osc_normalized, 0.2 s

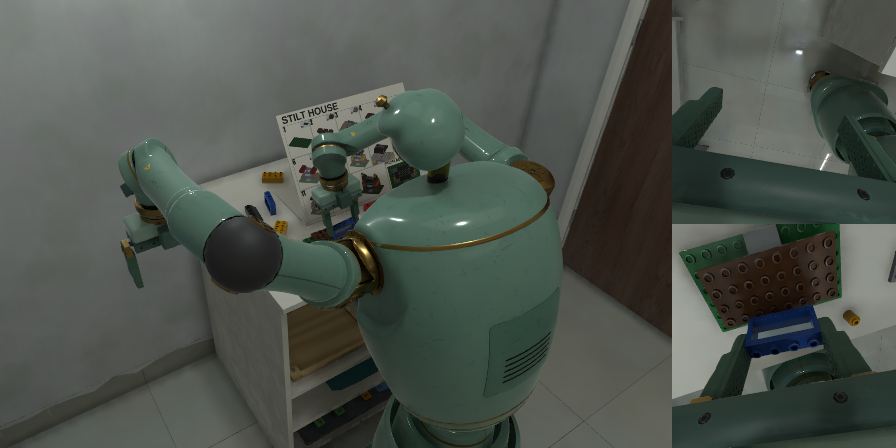R 441 9 82, -13 -13 -98, -7 -99 14, 63. L 327 467 254, 0 0 -100, 0 -100 0, 110. Base. Camera -440 650 926, 65 -46 -61, -56 -83 2

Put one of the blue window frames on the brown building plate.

[0.003, -0.002, -0.008, 0.000, 0.000, 0.000, 0.04, 0.000, 0.000, 0.000, 0.000, 0.000, 0.000, -1.00, 0.000, 0.000, 0.000]
